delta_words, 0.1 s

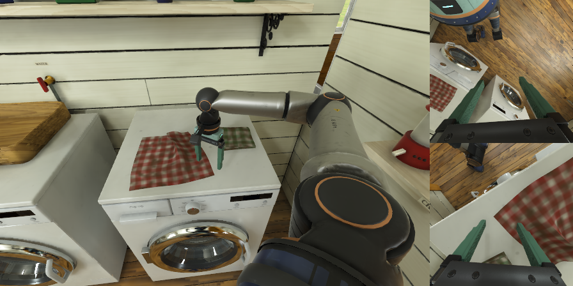R -20 456 457, -1 100 0, -88 -1 48, 70. L -357 180 -6, 0 100 0, -63 0 -78, 80. Camera 1362, 0 63 77, 100 0 0

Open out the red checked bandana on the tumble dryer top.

R right 3 up 2 near 2 tipaway 0 L right 0
